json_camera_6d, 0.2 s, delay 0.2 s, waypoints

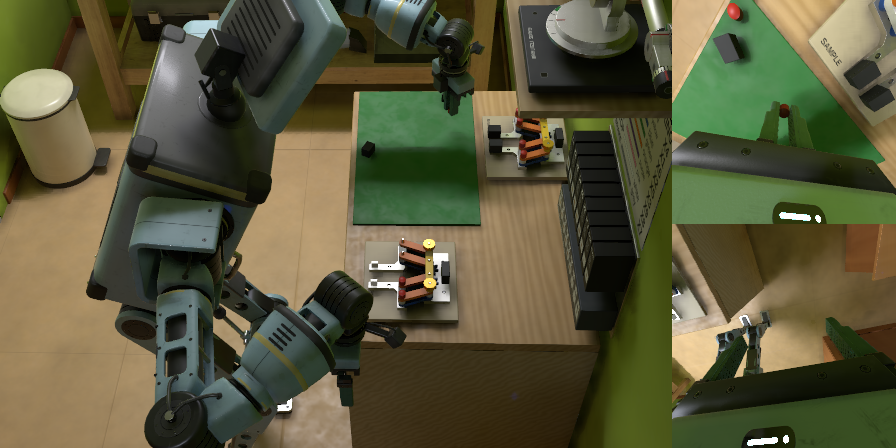R 22 251 1543, 5 64 76, -5 77 -64, 110. L 280 -283 2170, 6 64 77, 49 65 -58, 14. Base. Camera 1563, -5 -64 -76
{"right": {"position": [0.022, 0.251, 1.543], "rotation": [0.997, 0.008, -0.073, -0.053, 0.765, -0.642], "gripper": 0.110}, "left": {"position": [0.280, -0.283, 2.170], "rotation": [0.872, -0.405, 0.275, 0.487, 0.652, -0.581], "gripper": 0.014}, "base": [0.000, 0.000, 0.000]}

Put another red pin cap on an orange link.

{"right": {"position": [0.023, 0.251, 1.544], "rotation": [0.997, 0.008, -0.073, -0.053, 0.765, -0.642], "gripper": 0.110}, "left": {"position": [0.225, -0.164, 2.053], "rotation": [0.825, -0.461, 0.327, 0.562, 0.613, -0.556], "gripper": 0.000}, "base": [0.000, 0.000, 0.001]}
